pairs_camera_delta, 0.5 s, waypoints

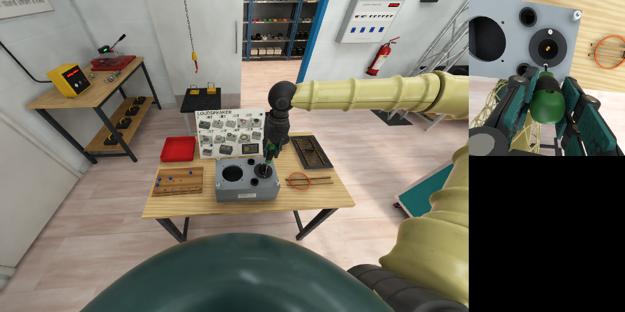R 148 -22 636, 2 67 74, 99 6 -8, 31. Base. Head -5 48. Camera 777, 0 -67 -74

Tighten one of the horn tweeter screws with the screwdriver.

position x=+2 y=+3 z=+0 rotation rx=+0.4 ry=+39.8 rz=+45.1 grip=-30 | base forward=+0 left=+0 turn_left=+0.0 | head pan=+0.1 tilt=+0.0
